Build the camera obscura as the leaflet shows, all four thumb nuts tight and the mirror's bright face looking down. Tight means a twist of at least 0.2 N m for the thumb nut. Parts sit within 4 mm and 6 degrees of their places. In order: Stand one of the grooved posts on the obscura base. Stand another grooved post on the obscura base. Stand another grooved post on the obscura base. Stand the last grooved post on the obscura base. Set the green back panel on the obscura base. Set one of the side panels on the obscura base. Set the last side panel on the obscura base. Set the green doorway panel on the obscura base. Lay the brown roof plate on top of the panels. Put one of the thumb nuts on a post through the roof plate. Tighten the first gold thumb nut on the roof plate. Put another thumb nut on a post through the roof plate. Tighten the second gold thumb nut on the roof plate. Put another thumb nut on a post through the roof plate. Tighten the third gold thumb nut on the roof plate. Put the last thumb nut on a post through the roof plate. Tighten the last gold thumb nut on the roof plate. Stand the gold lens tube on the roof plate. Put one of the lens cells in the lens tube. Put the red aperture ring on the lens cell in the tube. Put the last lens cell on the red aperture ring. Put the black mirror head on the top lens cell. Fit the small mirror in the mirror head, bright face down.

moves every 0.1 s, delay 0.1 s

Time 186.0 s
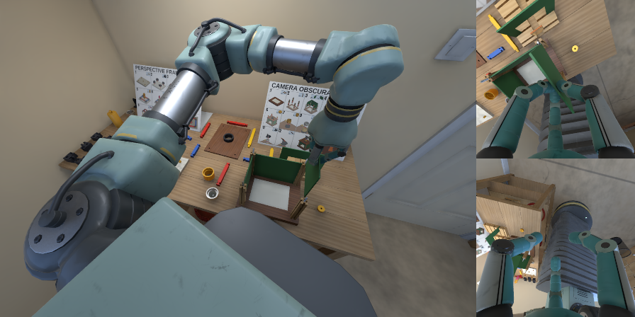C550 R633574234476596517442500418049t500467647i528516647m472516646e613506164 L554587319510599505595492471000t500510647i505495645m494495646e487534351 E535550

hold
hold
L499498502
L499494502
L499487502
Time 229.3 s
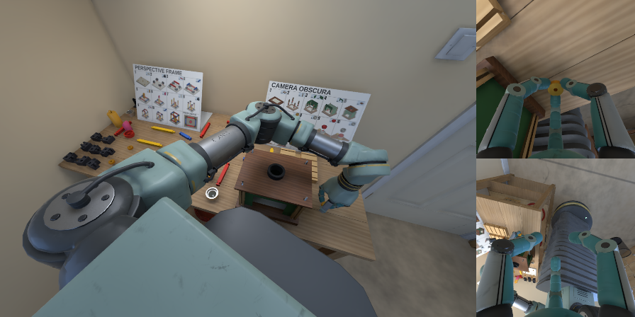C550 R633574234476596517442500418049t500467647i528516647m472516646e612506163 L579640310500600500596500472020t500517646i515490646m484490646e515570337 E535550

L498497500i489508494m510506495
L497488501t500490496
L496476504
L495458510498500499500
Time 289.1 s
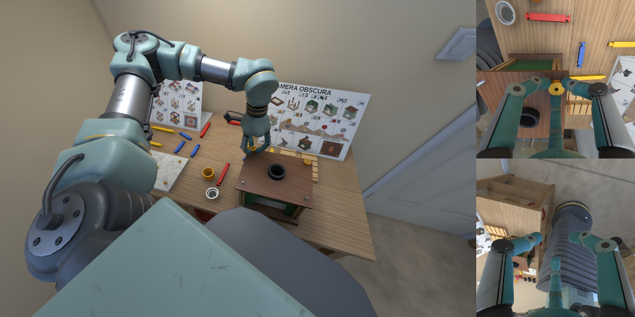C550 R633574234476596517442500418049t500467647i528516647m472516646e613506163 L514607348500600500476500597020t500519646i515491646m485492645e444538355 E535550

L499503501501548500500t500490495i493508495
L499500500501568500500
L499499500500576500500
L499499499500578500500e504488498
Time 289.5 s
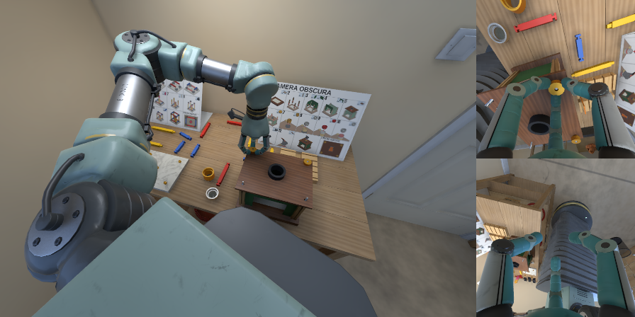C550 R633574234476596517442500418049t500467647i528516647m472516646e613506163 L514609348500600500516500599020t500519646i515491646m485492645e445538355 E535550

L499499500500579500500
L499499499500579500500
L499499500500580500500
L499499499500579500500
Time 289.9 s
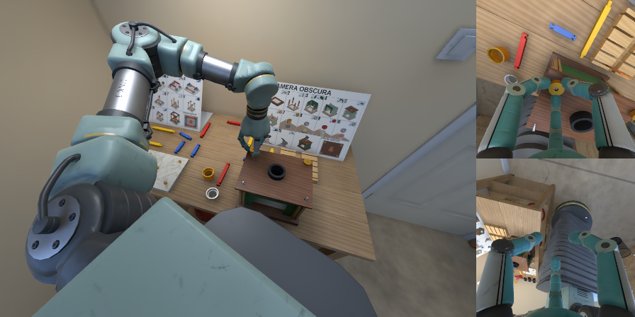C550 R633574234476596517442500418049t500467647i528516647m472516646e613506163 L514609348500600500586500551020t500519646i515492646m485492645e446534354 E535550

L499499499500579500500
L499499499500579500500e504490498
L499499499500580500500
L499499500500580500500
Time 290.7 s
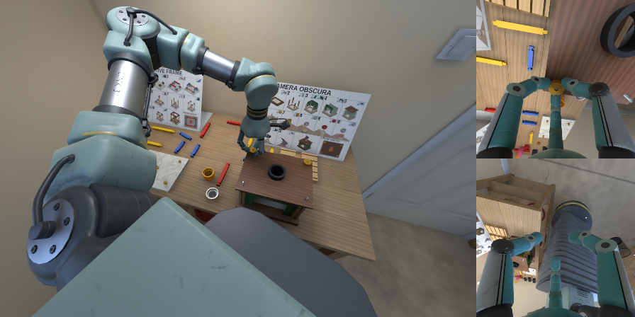C550 R633574234476596517442500418049t500467647i528516647m472516646e613506163 L514609348500600500533500406020t500519646i515492646m485492645e447529353 E535550

L499499499500579500500e505491497
L499498499500579500500
L498499499500576500500t500492497i494506497m506505497
L498498499500555500500t500497499i498502499m502502499
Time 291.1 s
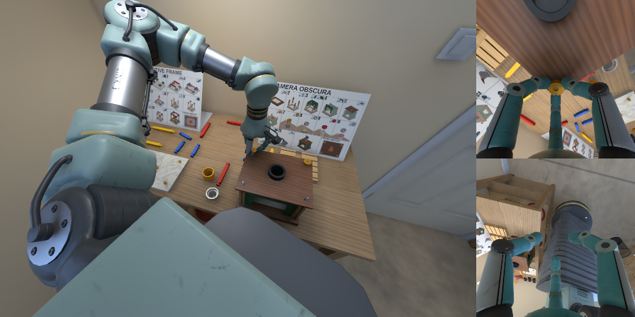C550 R633574234476596517442500418049t500467647i528516647m472516646e613506163 L514609348500600500448500415020t500519646i515492646m485492645e448526352 E535550

L498499500500531500500t500501500i501500500m499500500
L499499500500512500500t500502500i502499500m498499500
L499499500t500503500i503499500m497499500
hold
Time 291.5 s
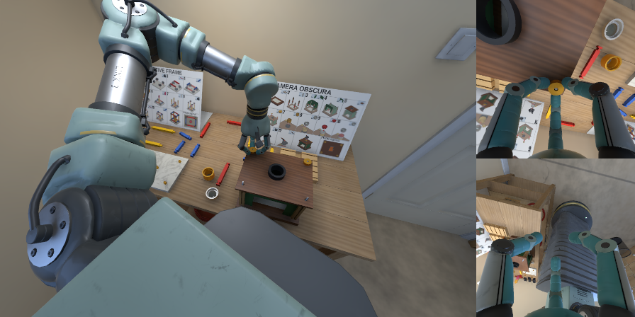C550 R633573234476596517442500418049t500467647i528516647m472516646e612505163 L514609348500600500415500448022t500520646i516490646m484491646e448525351 E535550

hold
Li502499500m498499500
L499499500500496500500t500501500m498498500
L498498500500475500500t500502500i502499500
L498497500500451500500
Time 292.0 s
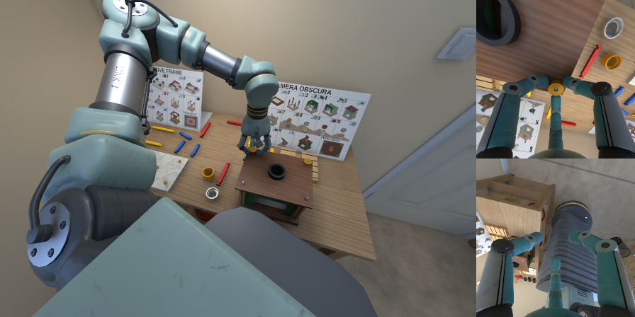C550 R633573234476596517442500418049t500467647i528516647m472516646e613506163 L514609349500600500414500449029t500523646i520489646m481489646e448525351 E535550

L498497500500431500500m499499501
L498498499500423500500
L499499499500420500500e500505502
L499499499500420500500
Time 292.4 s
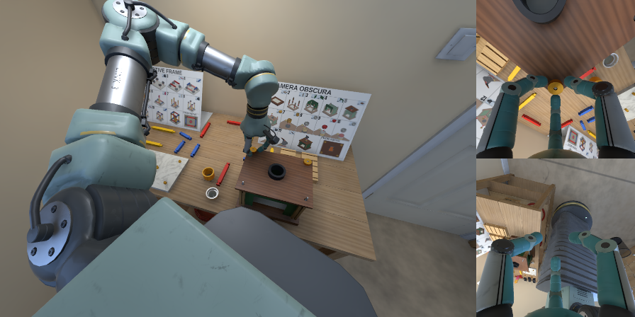C550 R633573234476596517442500418049t500467647i528516647m472516646e613506163 L514608349500600500460500408032t500524646i521488646m479488647e448526352 E535550

L499499499500420500500
L499499499500420500500
L498499499501419500500
L498499499501419500500
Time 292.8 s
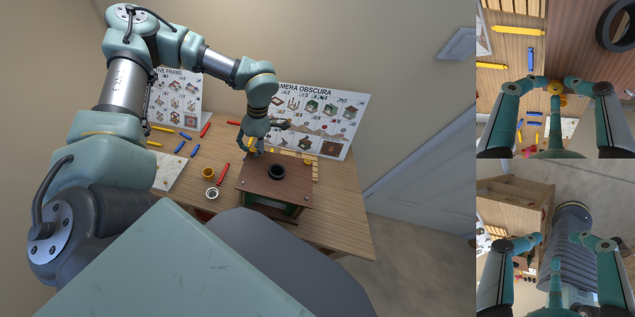C550 R633574234476596517442500418049t500467647i528516647m472516646e613506163 L514609348500600500547500411033t500524646i521488646m479488647e447528352 E535550

L498499500501420500500
L499499500500420499500e499508502
L499498500500420499500
L499499499500419500500
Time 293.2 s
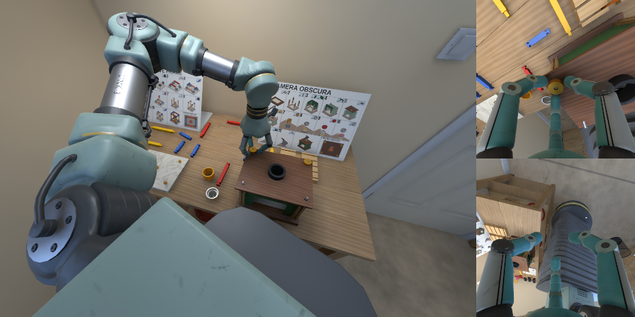C550 R633574234476596517442500418049t500467647i528516647m472516646e613506163 L514608348500600500598500481033t500524646i521488646m479488647e446531353 E535550

L499499499500420500500
L499499499500420500500
L499499500500420500500
L498499500500419500500e499509502
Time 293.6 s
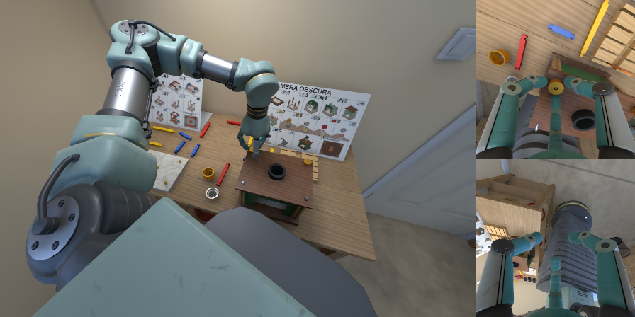C550 R633574234476596517442500418049t500467647i528516647m472516646e613506163 L514608348500600500576500565033t500524646i521488646m479488647e445534354 E535550

L499499500500420500500
L499499500500420500500
L499499499500420500500
L499499499500419500500
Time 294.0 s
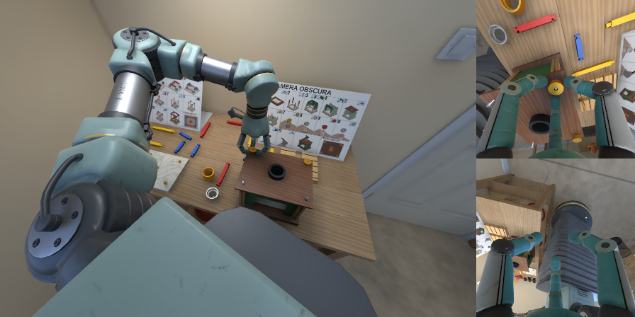C550 R633574234476596517442500418049t500467647i528516647m472516646e613506163 L514608348500600500497500600033t500524646i521488646m479488647e445537354 E535550

L499499499500419500500
L498499500500420500500e499512502
L498499500500420500500
L499499500500424500500t500497501i497501501m504503500
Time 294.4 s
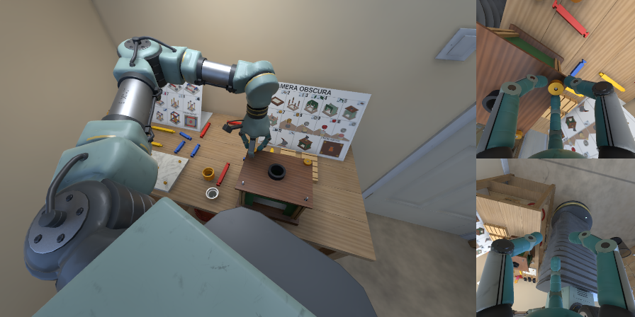C550 R633574234476596517442500418049t500467647i528516647m472516646e613506163 L514609348500600500420500560033t500524646i521488646m479488647e444542355 E535550

L499499499500444500500t500496501i496502501m505503500
Lt500496500i496502500
Lt500494500i495503500m505503500
Lt500497499i497502498m504502498
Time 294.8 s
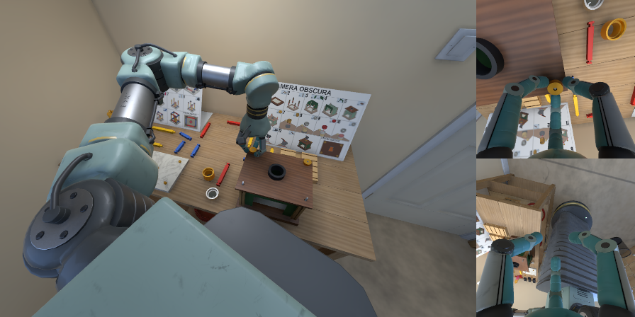C550 R633574234476596517442500418049t500467647i528516647m472516646e613506163 L514609348500600500400500495025t500521647i518490647m483490647e444545356 E535550

Lt500495498i493504497m507505496
Lt500495497i492505495m509505495
Lm508505496
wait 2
L499498500500524500500
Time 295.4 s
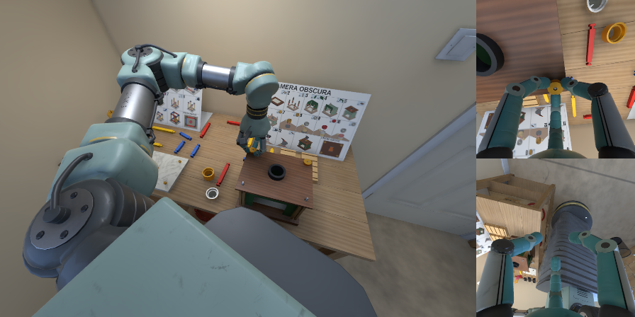C550 R633574234476596517442500418049t500467647i528516647m472516646e613506163 L514609348500600500400500493021t500518646i516491646m484491646e444545356 E535550

L499498500500549500500i493504497
L499498500500571500500e503485498
L499499499500578500500
L499499499500580500500t500494497i492505496m510504495
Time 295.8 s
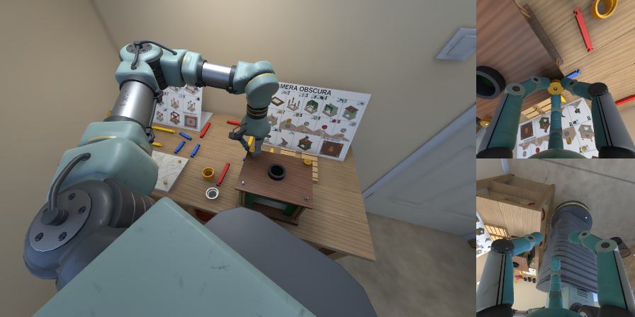C550 R633574234476596517442500418049t500467647i528516647m472516646e613506163 L514609348500600500410500543021t500518646i516491646m484491646e444543355 E535550

L499499499500580500500t500493497i491506495m511504495
L499499499500580500500t500492496i490507494m512505494
L499499500500580499500
L499499499500580500500e504486498
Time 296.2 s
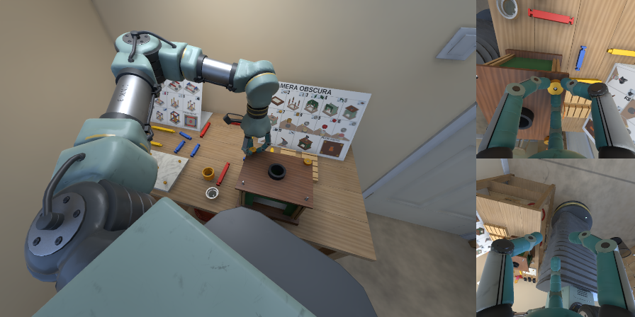C550 R633573234476596517442500418049t500467647i528516647m472516646e612505163 L514608348500600500477500597020t500518646i516491646m484491646e445539355 E535550

L499498499500581500500t500493497
L499498499500581500500
L499498500500581500500
L499499500500580500500
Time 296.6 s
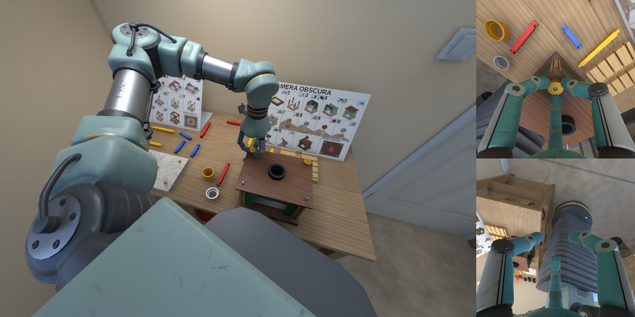C550 R633574234476596517442500418049t500467647i528516647m472516646e613506163 L514609348500600500562500579020t500518646i516491646m484492646e446535354 E535550

L499499500500580500500
L499499500500580500500
L498499500500580500500
L498498500500581500500e503491498
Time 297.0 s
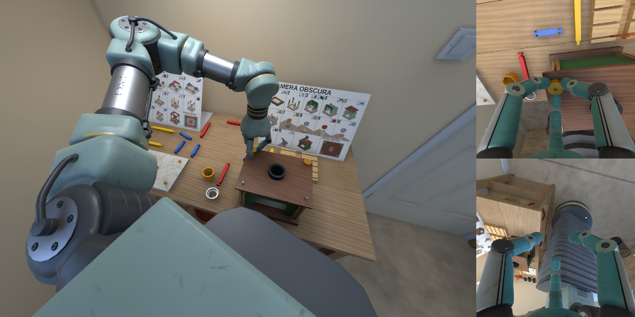C550 R633574234476596517442500418049t500467647i528516647m472516646e613506163 L514609349500600500599500513020t500518646i516491646m484492646e446532354 E535550

L498498500500581500500
L499498499500581500500i490506495m512504495
L499498499500580500500
L499498499500580500500e504489497
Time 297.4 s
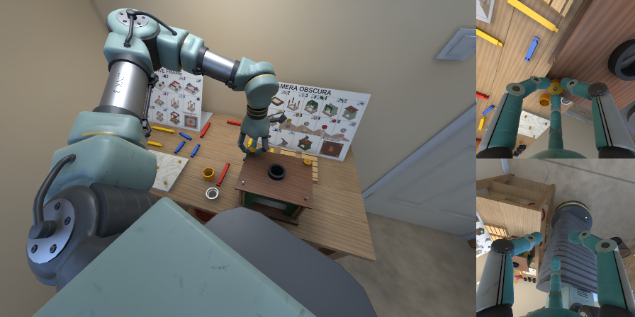C550 R633574234476596517442500418049t500467647i528516647m472516646e613506163 L514609349500600500563500423020t500518646i516491646m484491646e447530353 E535550

L499498500500580500500
L499498500500580500500
L499499499500581500500
L498498499500581500500
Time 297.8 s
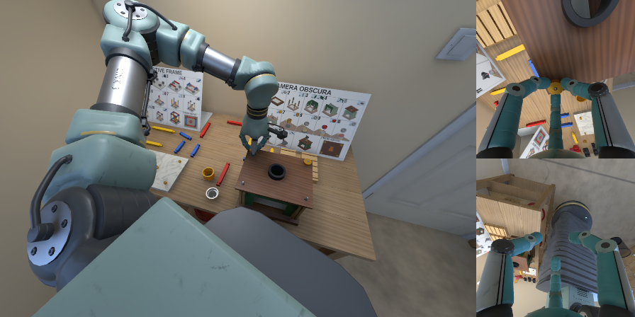C550 R633574234476596517442500418049t500467647i528516647m472516646e613506163 L514609349500600500480500402020t500518646i516491646m485491646e448526352 E535550

L498498499500577500500t500494498i492505497m509503496
L498498499500555500500t500498499i497502499m503501499
L499498499500531500500t500501500i501500500m499500500
Lt500502500i501499500m498499500
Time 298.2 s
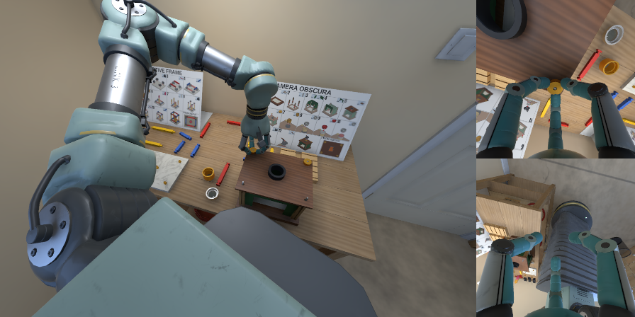C550 R633574234476596517442500418049t500467647i528516647m472516646e613506163 L514609348500600500417500444021t500518646i517490646m484491647e448525351 E535550

Lt500503500i503499500m497498500
Lt500503500
hold
Lt500502500i501499500m498499500
L498500500500496500500t500502500i501499500
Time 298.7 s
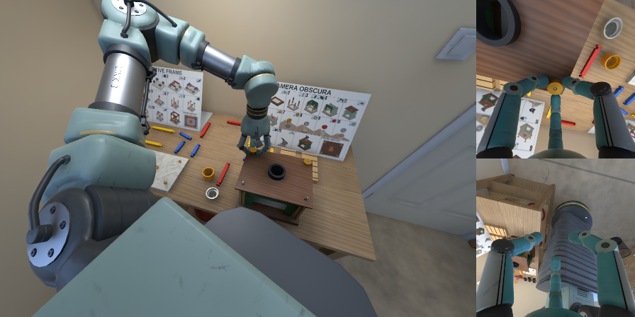C550 R633574234476596517442500418049t500467647i528516647m472516646e613506163 L514609348500600500414500449028t500522646i519489647m481489647e448525351 E535550

L498500500500477500500i501499500
L498499500500454500500i501499500e501502501
L499499500500436500500t500501501
L499498500500428500500
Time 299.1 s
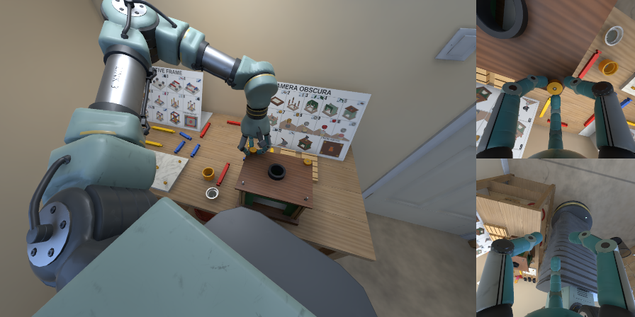C550 R633574234476596517442500418049t500467647i528516647m472516646e613506163 L514609349500600500425500433031t500524646i520488647m479488647e448525351 E535550

L499499500500426500500
L499499500500425499500
L499499499500425499500
L499499499500425499500e499507502
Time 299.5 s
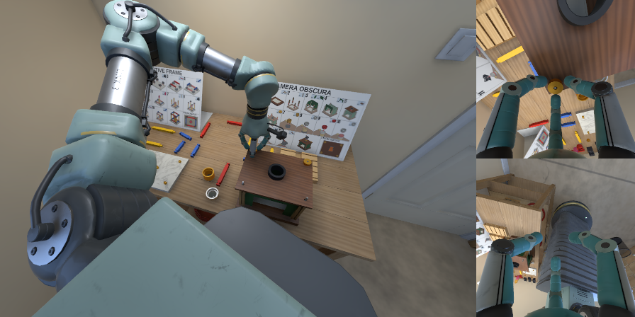C550 R633574234476596517442500418049t500467647i528516647m472516646e613506163 L514609349500600500497500400032t500525647i521488647m479488647e448527352 E535550

L499499499500425500500
L499499500500425500500
L499499500500425500500
L499499500500425500500
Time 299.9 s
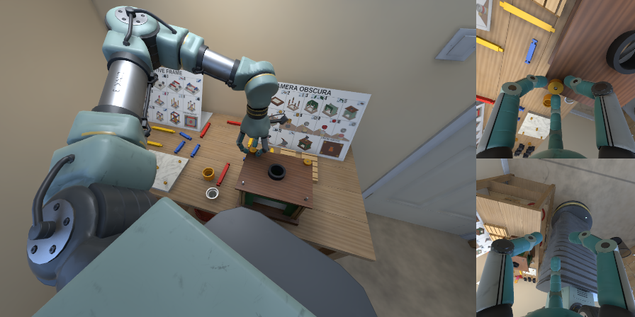C550 R633574234476596517442500418049t500467647i528516647m472516646e613506163 L514609349500600500572500431032t500525647i521488647m479488647e447529353 E535550

L499499499500425500500
L499499499500425500500e499507502
L498499499500425500500
L498499500500425500500
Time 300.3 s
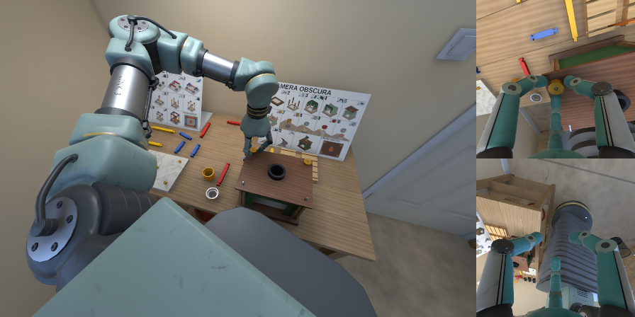C550 R633574234476596517442500418049t500467647i528516647m472516646e613506163 L514609349500600500600500497032t500525647i521488647m479488647e446532353 E535550

L498499499500425500500
L498500500500425500500
L499499499500425500500
L499499499500425500500e500509502
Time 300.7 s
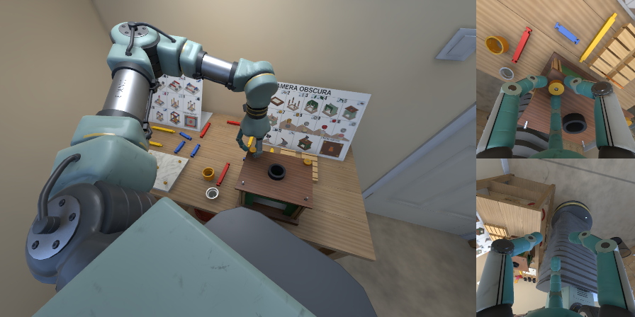C550 R633574234476596517442500418049t500467647i528516647m472516646e613506163 L514609349500600500561500579032t500525647i521488647m479488647e445535354 E535550

L499499499500425500500
L499499500500425500500
L499499500500425500500
L499499500500424500500
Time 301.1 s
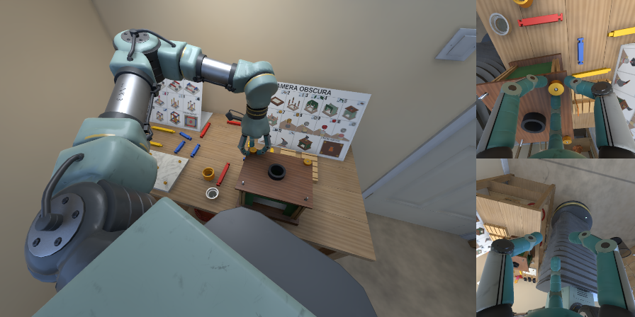C550 R633574234476596517442500418049t500467647i528516647m472516646e613506163 L514609348500600500493500600032t500525647i521488647m479488647e445538355 E535550

L499499499500424500500
L499499499500425500500e500511502
L499499499500425500500
L499499500500429500500t500495500i497502500m504502500
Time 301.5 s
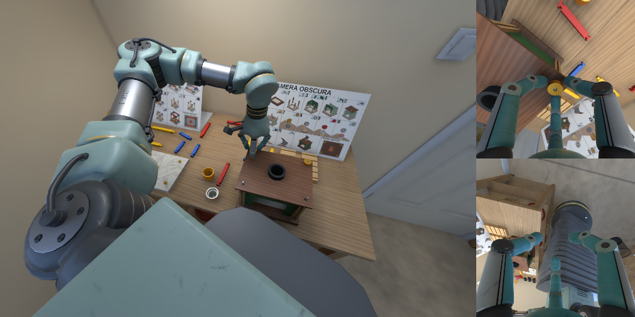C550 R633574234476596517442500418049t500467647i528516647m472516646e613506163 L514609349500600500415500552032t500525647i521488647m479488647e444542355 E535550

L499499500500448500500t500494500i496503500
L499500500500471500500t500494500i496503500m505503500
Lt500495500i496503500m505503500
Lt500498499i497501499m503501499
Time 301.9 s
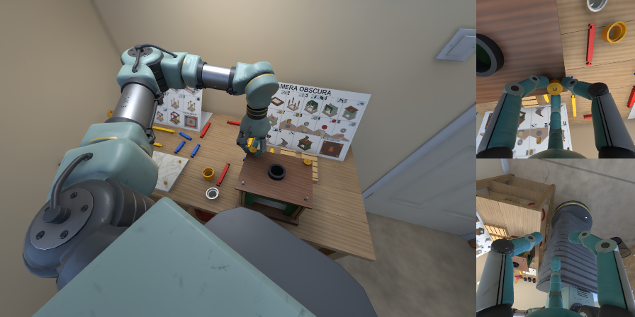C550 R633574234476596517442500418049t500467647i528516647m472516646e613506163 L514609349500600500400500491024t500519647i518490647m483490647e444546356 E535550

L499499499t500495497i493503496m506503496
Lt500493496i491505495m508505495
hold
Lm508505496
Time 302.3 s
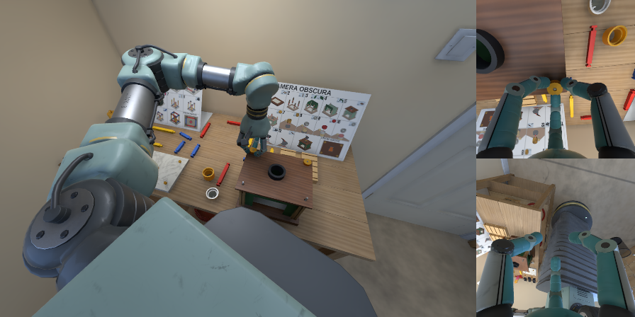C550 R633574234476596517442500418049t500467647i528516647m472516646e613506163 L514609349500600500401500488020t500517646i517491646m484491646e444546356 E535550

Li491504496
Lm509505496
Lt500493497
Li491505496
L499498500500513500500
L499498499500537500500
L499498499500560500500e502488499
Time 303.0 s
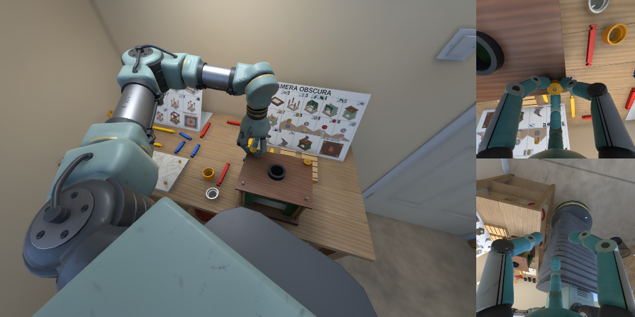C550 R633574234476596517442500418049t500467647i528516647m472516646e613506163 L514609348500600500400500495020t500517646i516491646m484491646e444546356 E535550

L499498499500574500500
L499498499500578500500t500494498m509504496
L499499499500580500500t500493497m511504495
L499499499500580500500t500492496i490507495m512505494
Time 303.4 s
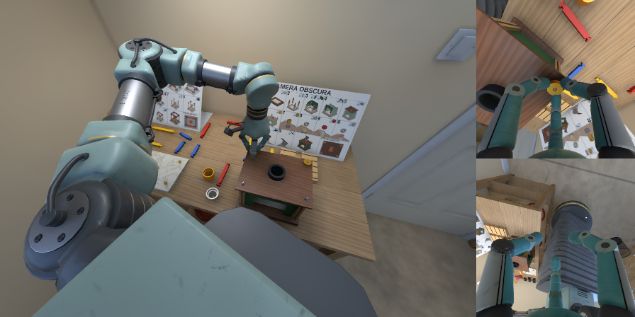C550 R633574234476596517442500418049t500467647i528516647m472516646e613506163 L514609348500600500419500558020t500518646i516490646m484492646e445542355 E535550

L499498500500581500500t500491496m513505494e502487498
L499498500500580500500
L499498500500580500500
L499498499500580500500
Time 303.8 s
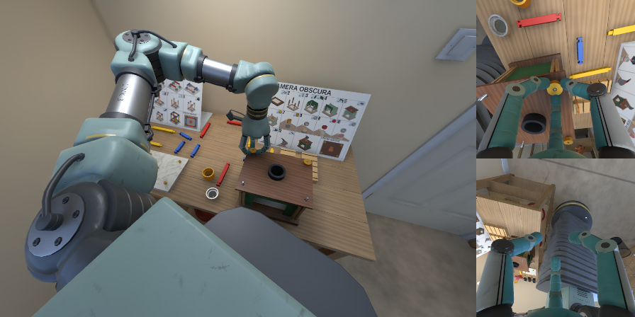C550 R633574234476596517442500418049t500467647i528516647m472516646e613506163 L514609349500600500495500600020t500517646i516490646m484492646e445538355 E535550

L499498499500581500500e502488498
L498498499500581500500
L498498499500581500500
L497498499500580500500
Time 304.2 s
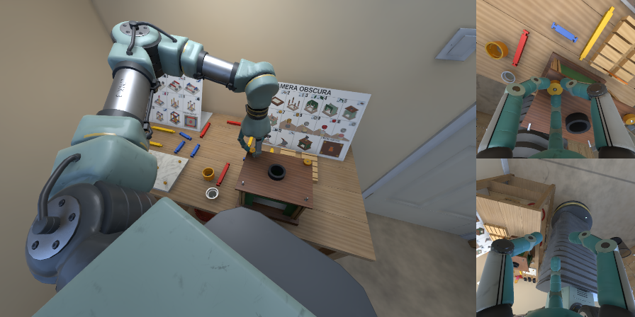C550 R633574234476596517442500418049t500467647i528516647m472516646e612506163 L514609348500600500582500557020t500517646i516491646m484492646e446534354 E535550

L497498500500580500500e503488497
L497498500500580500500
L498498500500580500500
L499498499500580500500
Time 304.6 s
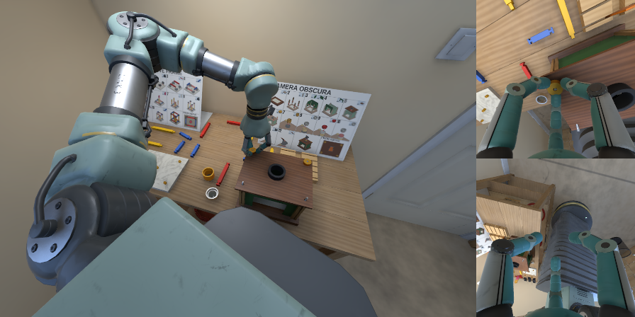C550 R633574234476596517442500418049t500467647i528516647m472516646e612506163 L514609348500600500596500472020t500518646i516491646m484492646e446531353 E535550

L499498500500580500500
L499498500500581500500
L498499500500581500500i490508494m513504494
L498499500500581500500
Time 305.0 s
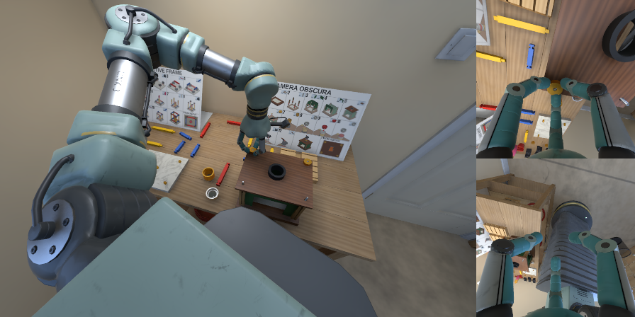C550 R633573234476596517442500418049t500467647i528516647m472516646e613506163 L514609348500600500538500408020t500517646i516491646m484492646e447528352 E535550

L499499500500580500500e504491498
L499498500500580500500
L499498500500580500500
L499498500500567500500t500496498i494503497m506503497
